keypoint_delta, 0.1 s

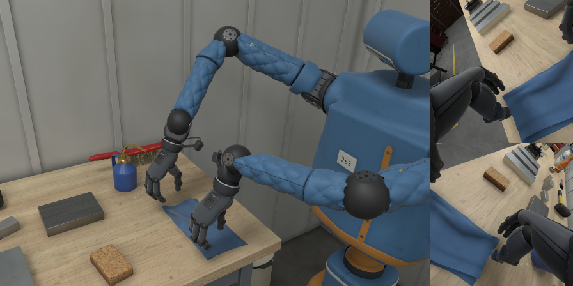R -114 670 978, 22 96 16, -78 27 -56, 41, tips 17 18 124, 26 75 125, 6 76 124, -15 76 121. L 13 668 799, 19 96 19, 79 -26 56, 42, tips 17 -18 123, 26 -76 125, 6 -76 125, -15 -76 121. Camera 742, 2 45 89, 100 -3 0

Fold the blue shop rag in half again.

R538504523496503497488501491t500498500i500502500m500502500r500502500 L535503529497504498489501492t500501500i500498500m500499500r500498500
